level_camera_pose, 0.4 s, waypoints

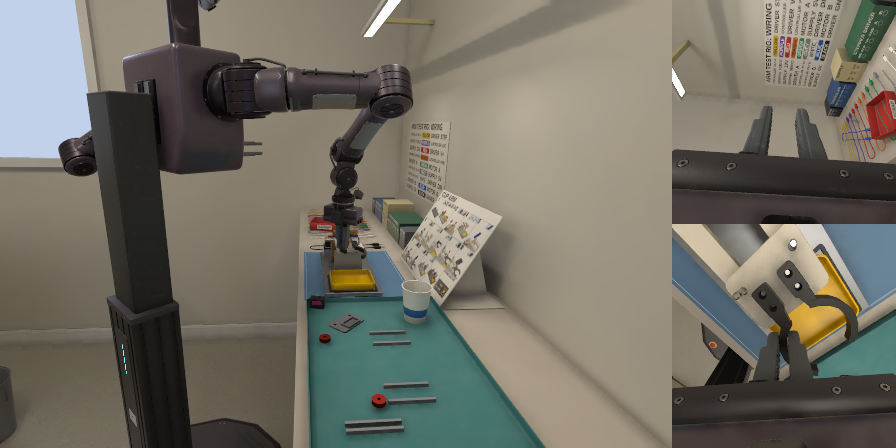R 25 354 1082, 0 100 0, 87 0 -49, 9. L -292 91 1432, 89 0 46, 0 100 0, 24. Base. Camera 1349, 0 26 97, 100 -2 0
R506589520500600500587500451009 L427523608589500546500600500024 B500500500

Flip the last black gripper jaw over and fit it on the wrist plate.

R506589521500600500587500451006
